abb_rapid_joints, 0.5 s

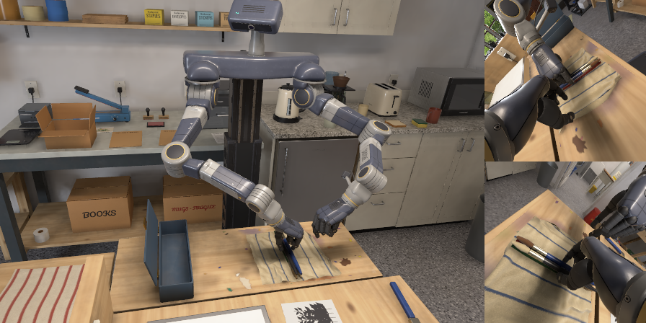R joints 20 61 -90 65 93 -53 -54, 497 28 30, 0 0 -100, 2 100 0, 14, tips 15 27 124, 15 66 125, 7 45 63, -10 43 56, -22 42 51. L joints 41 70 -91 68 107 -67 -73, 518 142 88, 0 0 -100, 2 100 0, 17, tips 15 -24 124, 15 -70 125, 6 -44 74, -10 -40 66, -21 -39 60. Torso joints 671. Base. Camera 1336 -342 777, -87 21 -44, 21 98 5
T_ROB_R: MoveAbsJ [19.5,61.1,-89.7,64.6,93.1,-52.6,-54.0], vmax, fine, tool0;
T_ROB_R: g_MoveTo 14.0;
T_ROB_R: Set_thumb [14.8,26.5,124.1];
T_ROB_R: Set_index [14.8,66.2,125.0];
T_ROB_R: Set_middle [6.7,44.8,62.7];
T_ROB_R: Set_ring [-10.1,43.1,55.8];
T_ROB_R: Set_little [-22.0,41.8,50.6];
T_ROB_L: MoveAbsJ [41.5,69.7,-90.6,68.1,106.8,-67.4,-72.9], vmax, fine, tool0;
T_ROB_L: g_MoveTo 17.3;
T_ROB_L: Set_thumb [15.1,-24.5,124.2];
T_ROB_L: Set_index [15.3,-69.6,125.1];
T_ROB_L: Set_middle [6.4,-43.9,74.1];
T_ROB_L: Set_ring [-9.5,-39.8,65.8];
T_ROB_L: Set_little [-21.3,-39.4,59.7];
Set_torso [670.5];
Set_base [0.0,0.0,0.0];

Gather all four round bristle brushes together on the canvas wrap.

T_ROB_R: g_MoveTo 22.0;
T_ROB_R: Set_thumb [14.7,21.2,124.2];
T_ROB_R: Set_index [14.8,71.9,125.1];
T_ROB_R: Set_middle [6.7,43.3,68.7];
T_ROB_R: Set_ring [-10.1,41.7,59.3];
T_ROB_R: Set_little [-22.0,40.3,54.1];
T_ROB_L: g_MoveTo 17.5;
T_ROB_L: Set_thumb [15.1,-24.6,124.3];
T_ROB_L: Set_index [15.2,-69.8,125.0];
T_ROB_L: Set_middle [6.2,-43.3,74.4];
T_ROB_L: Set_ring [-9.7,-40.5,65.8];
T_ROB_L: Set_little [-21.2,-39.5,59.7];
Set_base [0.0,0.1,0.0];
